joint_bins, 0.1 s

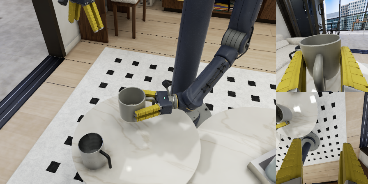R joints 71 35 -84 104 109 -108 91, 558 -161 904, 0 0 -100, 20 -98 0, 110. L joints 0 4 1 70 129 -50 73, 569 142 674, 80 -60 -2, -60 -80 -2, 101. Camera 974 606 1325, -50 -53 -68, -74 68 1

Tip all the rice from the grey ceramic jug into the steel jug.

128 128 128 128 128 128 128 255 129 132 125 132 122 133 133 212
